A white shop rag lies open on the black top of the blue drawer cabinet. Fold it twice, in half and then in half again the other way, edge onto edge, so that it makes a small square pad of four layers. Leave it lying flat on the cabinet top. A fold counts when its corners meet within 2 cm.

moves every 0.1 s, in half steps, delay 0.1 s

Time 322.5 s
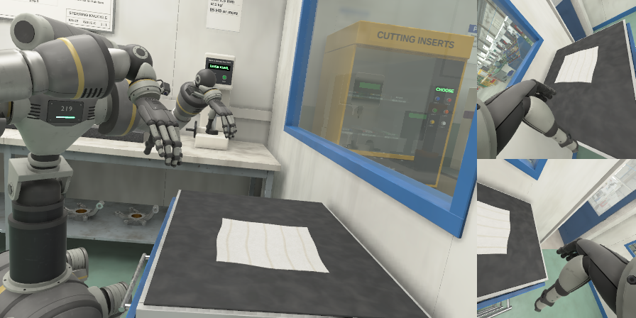C512 R466537417500600500575500433081t513490603i518589604m503590605r489590602l476588586e391511380 L489538540500600500425500567081t513510603i518411604m503410605r489410602l476412586e434548598

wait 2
L500502498
L503504494498502502500
L505506493496502501500
L508506489496502501500e509510495
L509508485493504503500e512514490
L511512482491506503500e512514490
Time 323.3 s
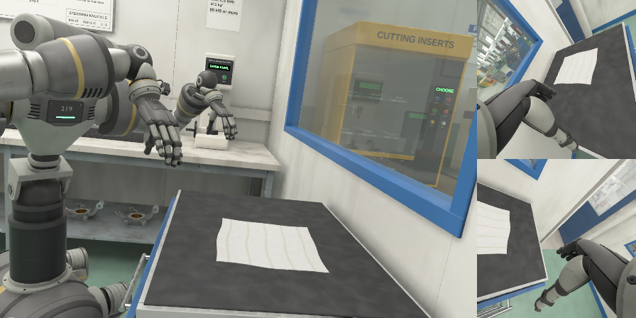C512 R466537417500600500575500433081t513490603i518589604m503590605r489590602l476588586e391512380 L490540538499600498426501567081t513510603i518411604m503410605r489410602l476412586e435549598

L512512480491506503500e517516487
L512514476491506505500e519520485
L515516470489506504500e517516487
L516518468487508506500e519520483
L517518462487510506500e524520480
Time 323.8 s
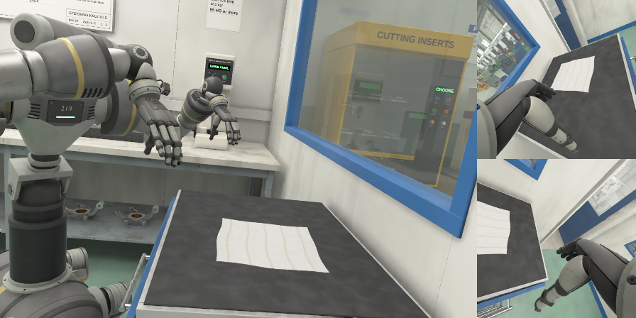C512 R466537417500600500575500433081t513490603i518589604m503590605r489590602l476588586e391512380 L493543531495599489430504571081t513510603i518411604m503410605r489410602l476412586e439554594

L516518458487510506500e524520480
L516518454487510506500e527522476
L517518448487510506500e529520475
L518518444487512504500e531516473
L516518442487512504500e532516471
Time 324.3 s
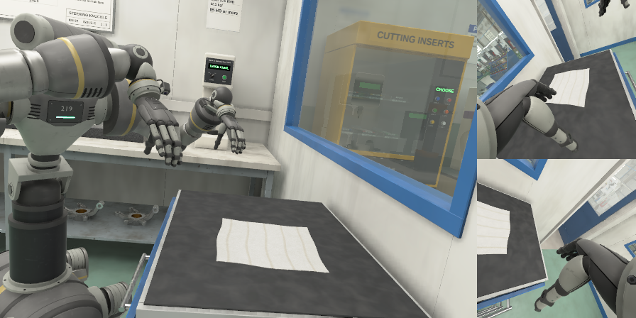C512 R466537417500600500575500433081t513490603i518589604m503590605r489590602l476588586e391511380 L497548519488597478437510577081t513510603i518411604m503410605r489410602l476412586e447559588

L515516438489512506500e534516469
L514516433489514506500e537514466
L512516431489514504500e537512466
L511516429489514504500e537508464
L509514426491514505500e537506464
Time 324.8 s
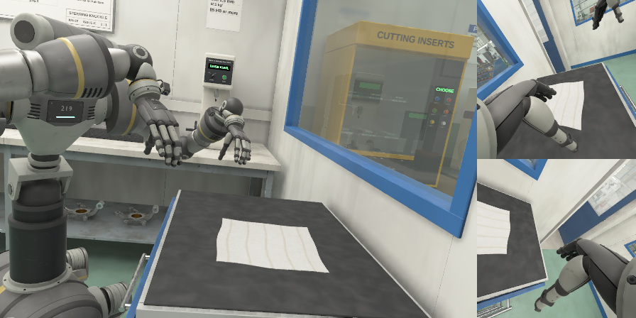C512 R466537417500600500575500433081t513490603i518589604m503590605r489590602l476588586e391512380 L501553501479593470447515583081t513510603i518411604m503410605r489410602l476412586e456563580

L505512426491514503500e537502462
L503514427493514503500e537500462
L503514425496514501500e537496462
L503514427496512501500e537492462
L500514431498512500500e535490464
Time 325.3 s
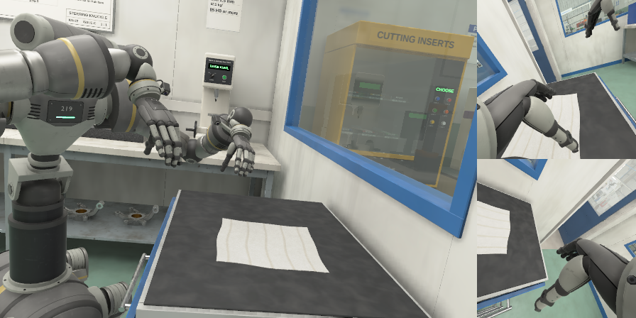C512 R466537417500600500575500433081t513490603i518589604m503590605r489590602l476588586e391511380 L503556480472590467458519589081t513510603i518411604m503410605r489410602l476412586e467563569

L500516433500512500500e535486466
L499516435500510498500e532482467
L499518439503508496500e530478469
L500518445503508496500e530476471
L503520452505508497500e527474472
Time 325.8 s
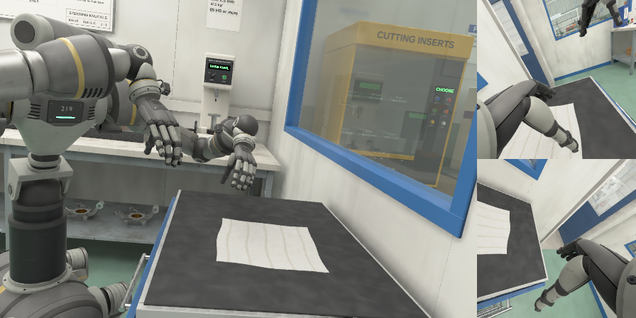C512 R466537417500600500575500433081t513490603i518589604m503590605r489590602l476588586e391511380 L503561462470591471468519593081t513510603i518411604m503410605r489410602l476412586e477558559

L506522456505506495500e527470474
L507520461505504493500e524468478
L510522467507504493500e522468480
L513522474508502491500e520468481
L516522478508500491500e517468485
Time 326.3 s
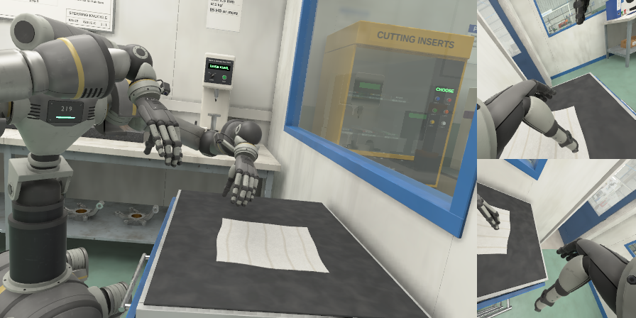C512 R466537417500600500575500433081t513490603i518589604m503590605r489590602l476588586e391511380 L504566450473594478474515595081t513510603i518411604m503410605r489410602l476412586e484550552

L519522485508500491500e515466486
L522520490508500491500e514466488
L523520496508500489500e512468490
L525520498508498489500e510470492
L526518503508496491500e509470494
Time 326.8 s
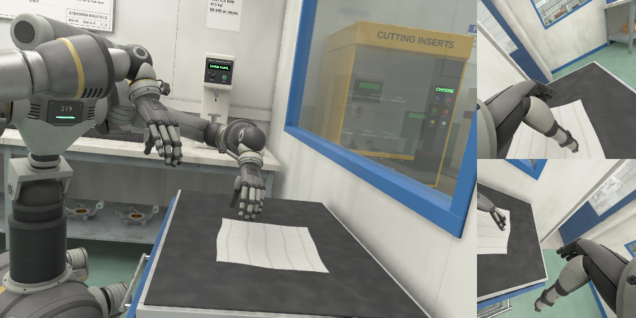C512 R466537417500600500575500433081t513490603i518589604m503590605r489590602l476588586e391512380 L510573447481597485476510597081t513510603i518411604m503410605r489410602l476412586e488541549

L527516507508496491500e507470495
L531514508508496491500e505472495
L530512512508496491500e505474497
L528512513508496491500e504476499
L528510513506498491500e502478500
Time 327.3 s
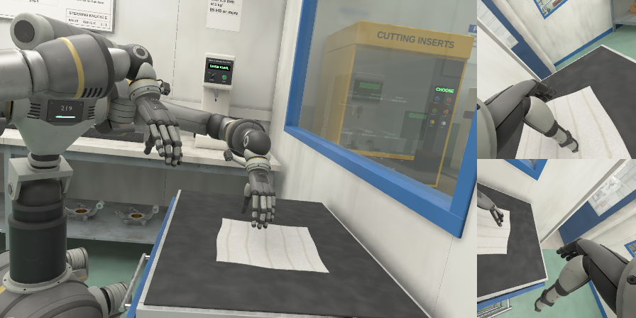C512 R466537418500600500575500433081t513490603i518589604m503590605r489590602l476588586e391511380 L518577449490599492473505596081t513510603i518411604m503410605r489410602l476412586e489533548

L526506515505498493500e502480502
L522506516505496493500e502482502
L520506512505496495500e500486502
L521504510503498494500e500488500
L516502511503498494500e500488502
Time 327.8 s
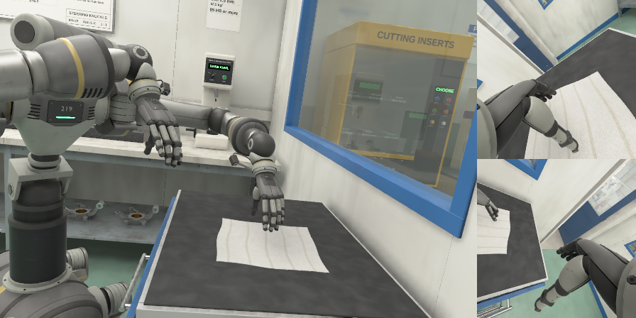C512 R466537417500600500575500433081t513490603i518589604m503590605r489590602l476588586e391511380 L525579453497600497470502595081t513510603i518411604m503410605r489410602l476412586e490528548

L512504510503498496500e500492502
L509504506502498498500e500494502
L505500505
hold
L500500500
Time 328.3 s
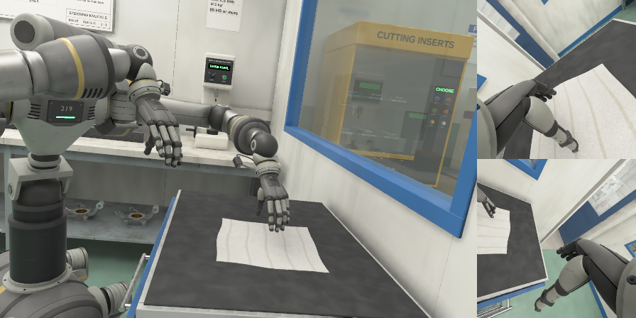C512 R466537417500600500575500433081t513490603i518589604m503590605r489590602l476588586e391512380 L529580455500600499469501595081t513510603i518411604m503410605r489410602l476412586e490526548

hold
hold
hold
L500514500500500498500
L500532500
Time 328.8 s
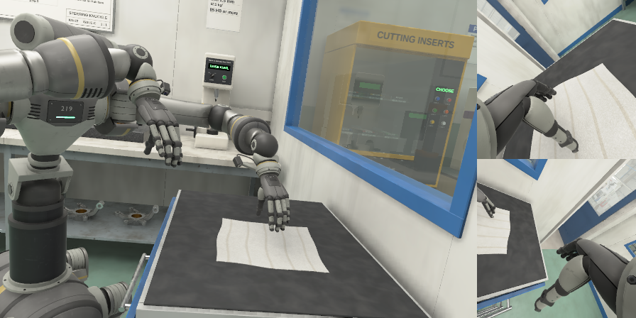C512 R466537417500600500575500433081t513490603i518589604m503590605r489590602l476588586e391511380 L529580455500600499469501595081t513510603i518411604m503410605r489410602l476412586e490526548

L500542500
L502542500
L502538500
L500532500
L500524500
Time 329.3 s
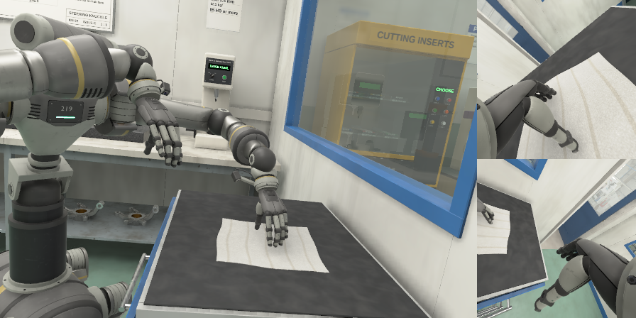C512 R466537417500600500575500433081t513490603i518589604m503590605r489590602l476588586e391511380 L529591455501600499469501595081t513510603i518411604m503410605r489410602l476412586e490530547

L500516500
L500508500
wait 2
L500502500
L500504500
hold
L500506500500500500500
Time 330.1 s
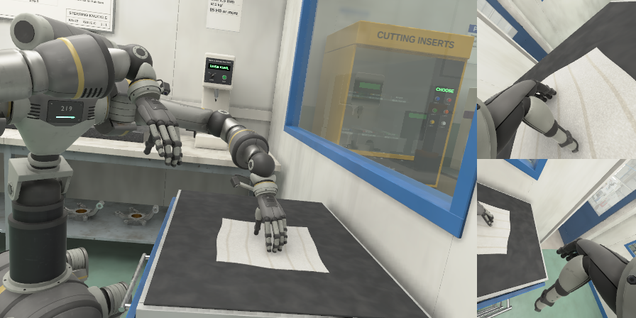C512 R466537417500600500575500433081t513490603i518589604m503590605r489590602l476588586e391511380 L529594455501600499469501595081t513510603i518411604m503410605r489410602l476412586e490531546

hold
hold
L498506500500496500500
L494506497500492500500
L489506492502486502500
L484506485502476502500
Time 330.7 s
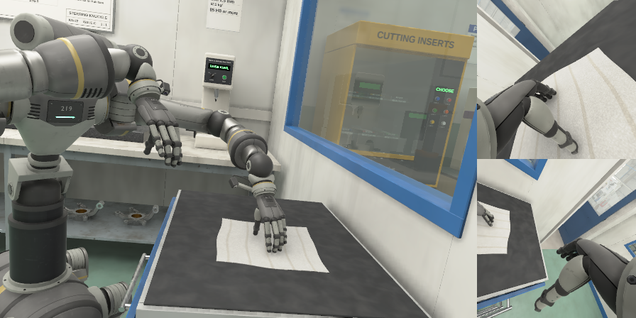C512 R466537417500600500575500433081t513490603i518589604m503590605r489590602l476588586e391512380 L528594455501600498465502594081t512511603i518411604m503410605r489410602l476412586e490531546

L481508480502470500500
L480508478500468500500t502499501
L479508480500468502500
L479508480502468502500
L477508480502468500500t503498501m501501501
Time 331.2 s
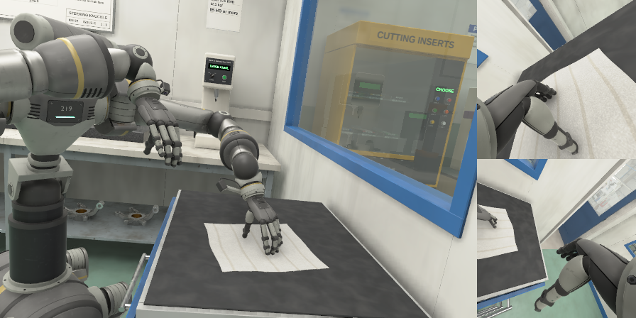C512 R466537418500600500575500433081t513490603i518589604m503590605r489590602l476588586e391512380 L524594450501600499440502580081t512512603i518411604m503410605r489410602l476412586e491532544

L477508480502468500500t502498501
L479508480500470502500
L481508482500472502500t502498501
L486508487502478502500m501502501
L489508492502486500500m501503501
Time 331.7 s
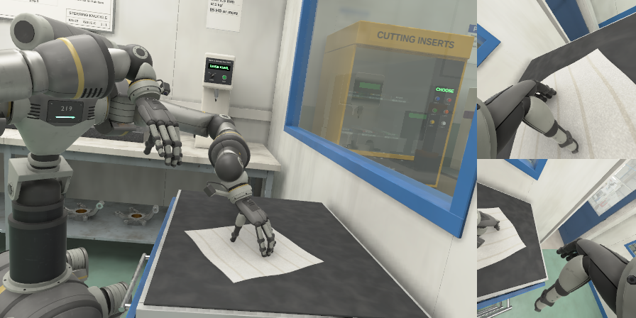C512 R466537418500600500575500433081t513490603i518589604m503590605r489590602l476588586e391511380 L519594444501600499421502561081t512511603i518411604m503409605r489410602l476412586e492534537

L493508495500492500500t502498501
Lm501504501
hold
hold
R513504498t500503501i500497501m500497500r500497500l500498501 L502496500
R527512495500504500500t500507501i500493501m500493500r500493500l500495503 L508480501t501497501i500502500m500504500r500502500l500501501
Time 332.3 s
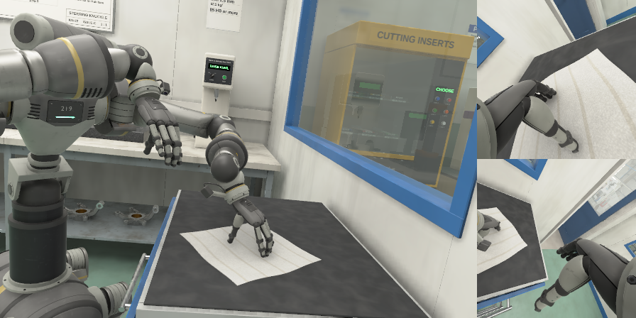C512 R467537417500600500575500433081t513490603i518589604m503590605r489590602l476588586e392512381 L518594443502600499418502557081t513510603i518411604m504410605r489410602l476412586e492535535

R550532493500508500500t500510501i500490501m500490500r500490500l500493504 L527462499500506500500t499495501i500505501m499505500r500505500l500504502
R569550490500510500500t500511500i500489500m500489500r500489500l500493503 L543454498500512502500t499493501i500508501m499507500r500508500l500506503
R575566489498510500500t500511500i500490500m500489500r500489500l501492503 L556462496500516502500t499491501i500509501m499509500r500510500l500507504
R573574489498510498500t500503500i500501500m500499500r500494500 L560476494500518500500t499490500i500511500m500510500r500511500
R569574488500510498500t500511500i500494500m500496500r500494500l500494502 L560486494500516500500t499490500i500511500m500511500r500511500l500506503
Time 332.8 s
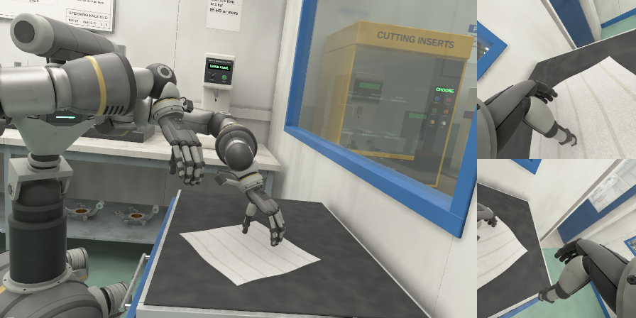C512 R481547415500600500570500428061t513502604i518576605m503577605r490577602l477579590e400516386 L526585443501600499422501563071t513502605i518419605m503419606r490418602l476418589e493531536

R567574490500510498500t500502500i500499500m500499500r500499500 L560492496500514500500t500492500i500504500m500504500r500505500l500507502
R565578491498508498500t500504500i500497500m500495500r500497500l500496501 L560496496500516500500t500498500i500503500m500505500r500505500l500506502e504494478
R565580491498508500500i500497500m500495500l500498500 L560502496500516500500t500497500i500502500e503496472
R563580489500510500500t501513499i500494500m500497500 L562508495500516500500t500489499i500507500m500504499l500502500
R559578490500510498500t500501500i500500499m500499500 L558516496500516500500t500502500i500501500m500501500l500501500
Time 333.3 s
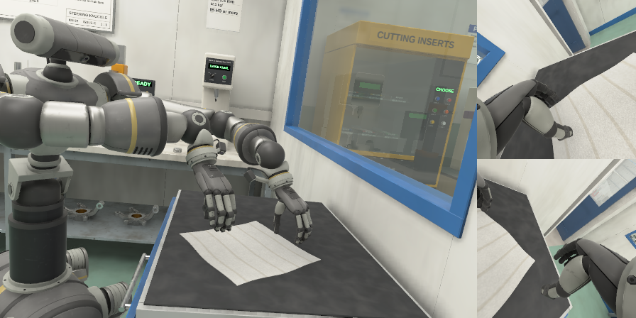C512 R499569412500600499563499423052t513508605i518573606m503572605r490571602l477572592e411526398 L543583442500600499433501574052t513493605i518428605m503429606r490429602l477426592e493530530

R552574493498508498500i500499500m500499500 L551522497500516498500t500501500l500501500
R544564494498508498500t499494500i500501500 L541526497500514498500t500504500i500498500
R529544495 L527524499500510500500
R514528499500502500500 L514518500
R504512499 L506510499
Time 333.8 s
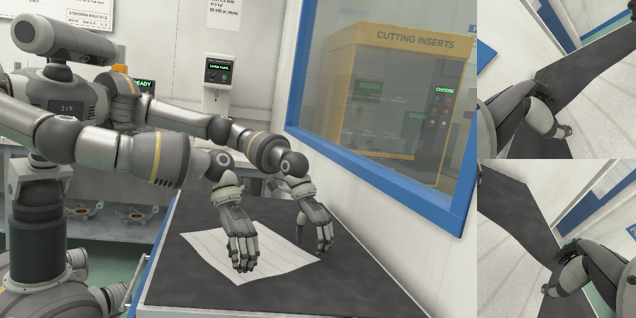C512 R512587410501600499557499418048t512510604i518570605m503570605r490571602l477572592e420535413 L555588441500600499443501582049t513491605i518430605m503430606r490430602l477428592e493535520

R502506500
hold
hold
R500508502 L499504504500498498500
R499518504500498500500 L501510508500496498500
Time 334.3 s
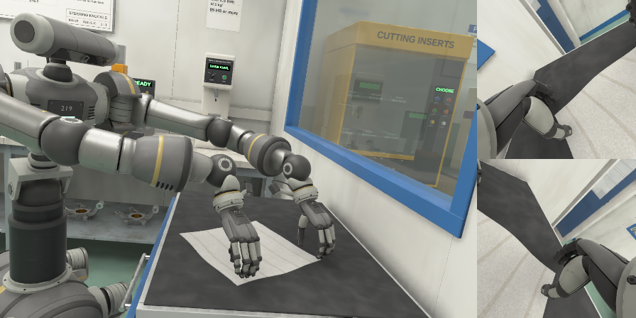C512 R513588410501600499557499418048t512509604i518570605m503570605r490571602l477572592e421535416 L556590441500600499443501582049t513491605i518430606m503430606r490430602l477428592e493535519

R501520504 L501514506
R502516500 L500516502
R500514500 L500514500
R500512500 L500510500
R500506500
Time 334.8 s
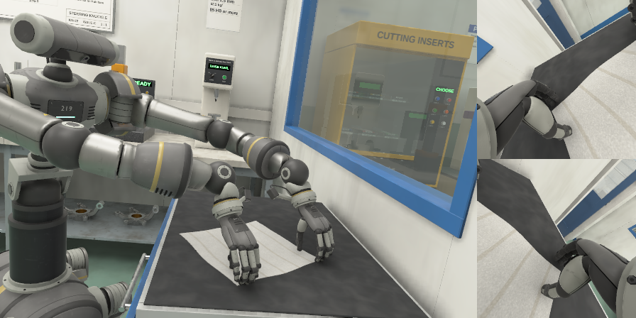C512 R513593411501600499558499418048t512509604i518570605m503570605r490571602l477572592e421538417 L556593442501600499442501581049t513491605i518430606m503430606r490430602l477428592e493537520

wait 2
L500504500
R500504500
R500506500 L500506500
R500508500
R502510500t500499500 L502508500
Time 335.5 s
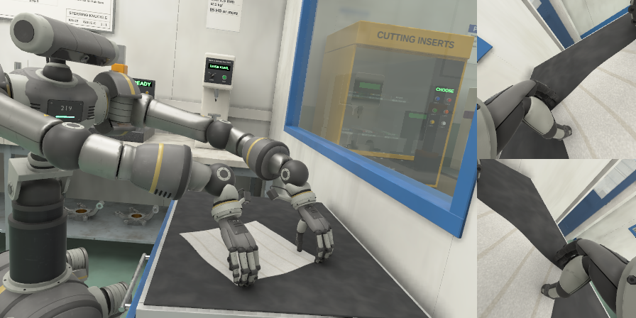C512 R513594411501600499558499418048t513509604i518570605m503570605r490571602l477572592e421538417 L556593442501600499442501581049t512491605i518430606m503430606r490430602l477428592e493537519

hold
R500508500t501502501i500499500m500498500r500498500l500498500 Lt501498500i500501500m500502500r500502500l500501500
Rt501505501i500495500m500495500r500495500l500495500 L500508502t501495500i500505500m500505500r500505500l500504500
R498508502t500505500m500495500 Lm500506500
R497508504i500495500m500495500r500495500l500495500 L499508504t501495500i500505500m500506500r500505500l500504500
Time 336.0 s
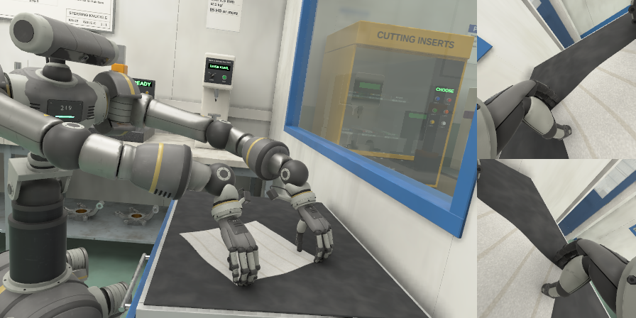C512 R513594411501600500558499418044t512511605i518567605m503567605r490568602l477568592e421538417 L556593442501600499442501581045t512490604i518432606m503433606r490432602l477430592e493537519

R498508502t500504500i500495500m500495500r500495500l500495500 L497508504i500505500m500506500r500505500l500504500
R500508502t500504500i500495500m500495500r500495500l500495500 L497508504t500496500i500506500m500506500r500505500
R497508504t500504500i500494500m500495500r500495500l500495500 L497508504t501496500i500506500m500506500r500505500l500504500
R497506504t500504500i500494500m500495500r500495500l500495500 L499510504t501496500i500506500m500506499r500505500l500504500
R498506502t501504500i500494500m500495500r500495500l500495500 L499510506t501496500i500506499m500506499r500505500
